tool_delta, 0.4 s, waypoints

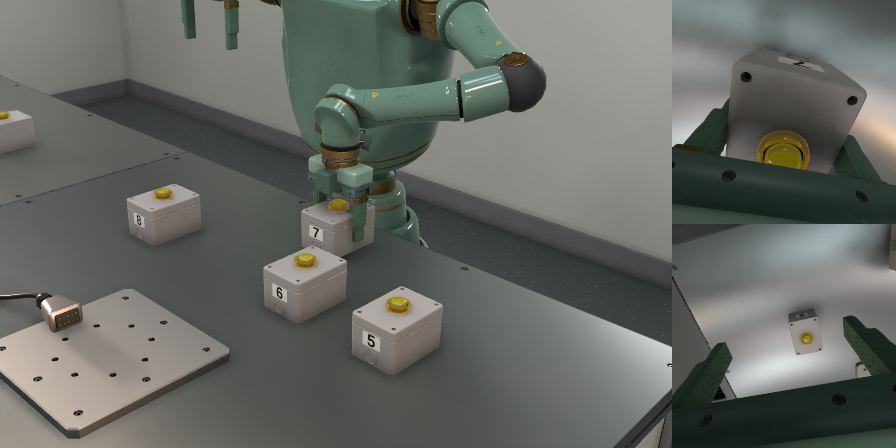R -223 329 1515, 0 100 0, 72 0 -69, 110. L 16 615 1322, 0 100 0, 72 0 -69, 80. Camera 663, 1 42 91, 100 -2 0

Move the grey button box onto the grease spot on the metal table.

R500500500 L502502513500500500491
